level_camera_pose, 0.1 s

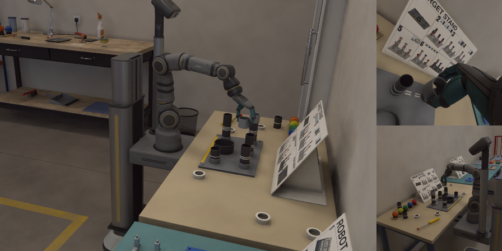R 260 520 1443, 0 100 0, 77 0 -64, 41, tips 12 12 104, 18 65 105, 3 65 105. Base. Camera 701, 2 36 93, 100 -5 0
R565630611500600500577500436041t500500500i500500500m500500500 B500500500

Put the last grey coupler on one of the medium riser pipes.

R574632620500600500580500439026t502517497i500489498m501493498
